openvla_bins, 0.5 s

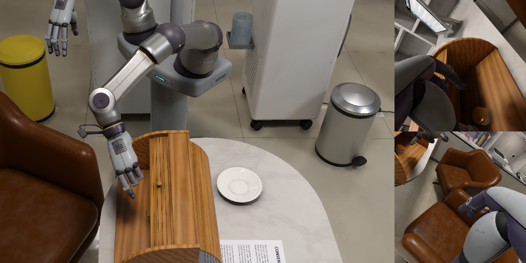R -432 -300 1636, -6 73 68, -20 66 -72, 106, tips 16 -12 136, 28 115 137, 6 116 138, -18 116 134. L -186 149 1397, 27 72 64, -30 -57 77, 38, tips 16 -10 137, 26 -92 138, 6 -36 98, -11 -30 88. Camera 1228, 6 -73 -68

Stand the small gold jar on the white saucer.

128 128 128 128 128 128 255 128 128 128 128 128 128 128 128 128 128 128 128 131 158 149 143 173 111 91 128 128 128 128 128 128 128 128 128 128 128 128
